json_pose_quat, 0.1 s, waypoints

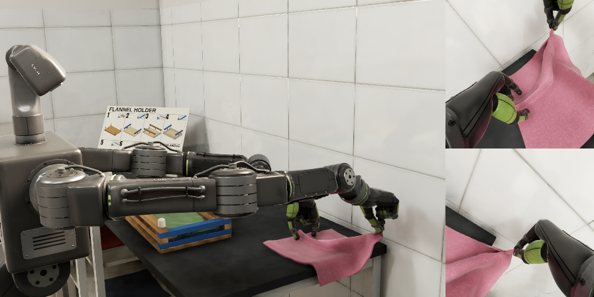R 772 -321 80, 30 0 -95, 95 0 30, 0, tips 14 41 125, 17 49 125, 6 45 63, -10 43 56, -22 42 51. L 683 -135 21, -2 -23 -97, -98 21 -3, 21, tips 15 -22 125, 15 -72 125, 7 -43 74, -10 -40 66, -21 -39 59. Base. Camera -138 -1168 549, 47 85 -21, 87 -49 -3
{"right": {"position": [0.772, -0.321, 0.080], "rotation": [0.109, 0.699, 0.698, 0.109], "gripper": 0.000, "thumb": [0.014, 0.041, 0.125], "index": [0.017, 0.049, 0.125], "middle": [0.006, 0.045, 0.063], "ring": [-0.010, 0.043, 0.056], "little": [-0.022, 0.042, 0.051]}, "left": {"position": [0.683, -0.135, 0.021], "rotation": [0.078, 0.625, -0.773, 0.084], "gripper": 0.021, "thumb": [0.015, -0.022, 0.125], "index": [0.015, -0.072, 0.125], "middle": [0.007, -0.043, 0.074], "ring": [-0.010, -0.040, 0.066], "little": [-0.021, -0.039, 0.059]}, "base": [0.000, 0.000, 0.000]}

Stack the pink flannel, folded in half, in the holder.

{"right": {"thumb": [0.020, 0.077, 0.106], "index": [0.025, 0.015, 0.104], "middle": [0.006, 0.044, 0.063], "ring": [-0.011, 0.042, 0.056], "little": [-0.021, 0.040, 0.052]}, "left": {"position": [0.683, -0.135, 0.020], "rotation": [0.079, 0.625, -0.772, 0.082], "gripper": 0.013, "thumb": [0.015, -0.027, 0.125], "index": [0.015, -0.066, 0.125]}}
